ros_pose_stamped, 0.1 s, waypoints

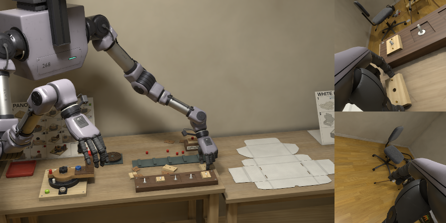R 488 -203 1243, 0 0 -100, 100 0 0, 96, tips 15 -12 123, 26 105 124, 5 106 125, -16 106 122, -40 102 103. L 419 512 856, 1 0 -100, -90 43 -1, 35, tips 14 -11 124, 23 -79 125, 5 -44 71, -11 -40 63, -27 -37 57. Base. Camera 1451 -933 1879, -61 69 -38, 76 65 -2
right_pose: {position: {x: 0.4880, y: -0.2033, z: 1.2425}, orientation: {x: 0.707, y: 0.707, z: 0.001, w: 0.000}}
right_gripper: {position: 0.0960}
right_thumb: {thumb_x: 0.0150, thumb_y: -0.0120, thumb_z: 0.1231}
right_index: {index_x: 0.0259, index_y: 0.1054, index_z: 0.1244}
right_middle: {middle_x: 0.0050, middle_y: 0.1062, middle_z: 0.1253}
right_ring: {ring_x: -0.0161, ring_y: 0.1062, ring_z: 0.1217}
right_little: {little_x: -0.0397, little_y: 0.1020, little_z: 0.1032}
left_pose: {position: {x: 0.4188, y: 0.5116, z: 0.8563}, orientation: {x: -0.536, y: 0.844, z: -0.004, w: 0.004}}
left_gripper: {position: 0.0350}
left_thumb: {thumb_x: 0.0144, thumb_y: -0.0111, thumb_z: 0.1243}
left_index: {index_x: 0.0233, index_y: -0.0786, index_z: 0.1255}
left_middle: {middle_x: 0.0050, middle_y: -0.0436, middle_z: 0.0712}
left_ring: {ring_x: -0.0114, ring_y: -0.0403, ring_z: 0.0633}
left_little: {little_x: -0.0271, little_y: -0.0375, little_z: 0.0572}
base: {forward: 0.0000, left: 0.0000, turn_left: 0.000}

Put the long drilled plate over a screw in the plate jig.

right_pose: {position: {x: 0.4880, y: -0.2032, z: 1.2426}, orientation: {x: 0.707, y: 0.707, z: 0.001, w: 0.000}}
left_pose: {position: {x: 0.4193, y: 0.5128, z: 0.8738}, orientation: {x: -0.533, y: 0.846, z: -0.003, w: 0.004}}
left_gripper: {position: 0.0195}
left_thumb: {thumb_x: 0.0157, thumb_y: -0.0274, thumb_z: 0.1224}
left_index: {index_x: 0.0223, index_y: -0.0645, index_z: 0.1235}
left_middle: {middle_x: 0.0050, middle_y: -0.0437, middle_z: 0.0672}
left_ring: {ring_x: -0.0114, ring_y: -0.0403, ring_z: 0.0593}
left_little: {little_x: -0.0270, little_y: -0.0375, little_z: 0.0553}
base: {forward: 0.0000, left: -0.0001, turn_left: 0.000}
